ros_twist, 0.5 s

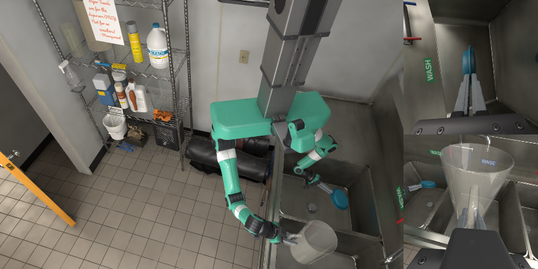R 449 31 1081, 20 78 -59, 97 -25 0, 13. L 132 484 792, 60 71 -35, -17 -32 -93, 4. Base. Camera 728 -422 2222, -63 10 -77, 16 99 0

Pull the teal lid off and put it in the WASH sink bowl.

right_twist: {linear: {x: 0.000, y: 0.000, z: 0.000}, angular: {x: 0.00, y: 0.00, z: 0.00}}
right_gripper: {position: 0.000}
left_twist: {linear: {x: -0.064, y: 0.060, z: -0.138}, angular: {x: 0.14, y: 0.01, z: 0.31}}
left_gripper: {position: 0.000}
cmd_vel: {linear: {x: 0.000, y: 0.000}, angular: {z: 0.000}}
